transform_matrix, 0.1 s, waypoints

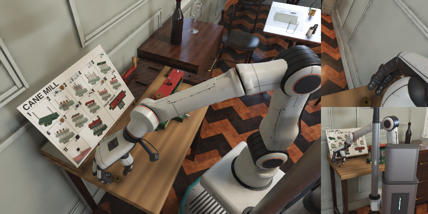R 351 473 49, 0 0 -100, 35 94 0, 40, tips 21 36 176, 34 98 178, 9 97 178, -14 57 94, -30 55 84. Camera -29 578 792, 53 -43 -73, -63 -78 0
matrix: -0.938 0.347 -0.001 0.351 0.347 0.938 0.003 0.473 0.002 0.002 -1.000 0.049; gripper: 0.040; thumb: 0.021 0.036 0.176; index: 0.034 0.098 0.178; middle: 0.009 0.097 0.178; ring: -0.014 0.057 0.094; little: -0.030 0.055 0.084

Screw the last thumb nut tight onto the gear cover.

matrix: -0.937 0.349 -0.002 0.352 0.349 0.937 0.006 0.474 0.004 0.005 -1.000 0.050; gripper: 0.041; index: 0.034 0.097 0.178; little: -0.030 0.056 0.084
